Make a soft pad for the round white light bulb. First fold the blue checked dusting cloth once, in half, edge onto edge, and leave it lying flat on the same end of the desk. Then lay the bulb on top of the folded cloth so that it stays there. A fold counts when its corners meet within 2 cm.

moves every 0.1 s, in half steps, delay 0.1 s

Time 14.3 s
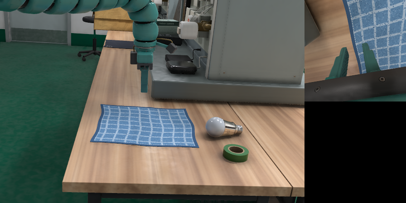C520 R500591527504600504503504400028e462515483

hold
hold
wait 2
R500498498
hold
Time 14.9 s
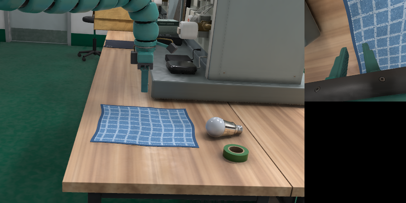C520 R500591527504600504503504400028e462515483

R498498500
hold
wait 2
R496518498498494498500
R496538498497490494500
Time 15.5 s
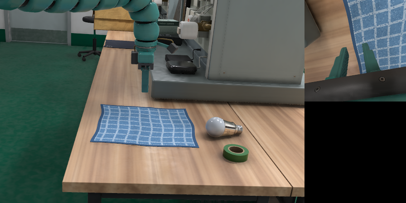C520 R500591527504600504504504400028e462515483

R496550498497486494500
R500548500499486494500
R500542498499488494500
R496532500499490494500
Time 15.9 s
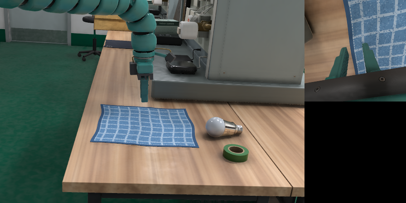C520 R500602527507600502513501401028e461519486

R496516498498494496500
R498504500
hold
hold
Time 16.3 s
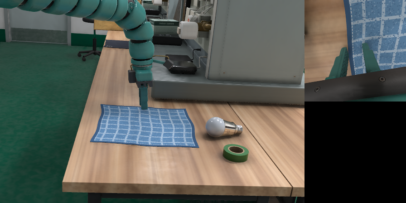C520 R500605527509600501517500401028e460520486

R498496500
R498498500
R498500500
R496502500500500500494
hold
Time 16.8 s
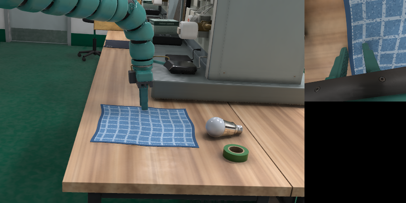C520 R500606527509600501517500401028e460521487

hold
hold
hold
R498500500
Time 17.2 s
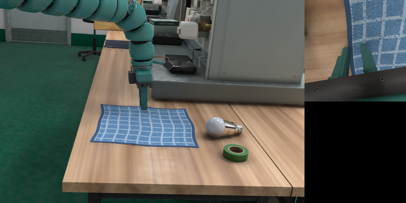C520 R500606527509600501517500401022e460521487

R498502500500500500494
R496504498
R498504498
hold
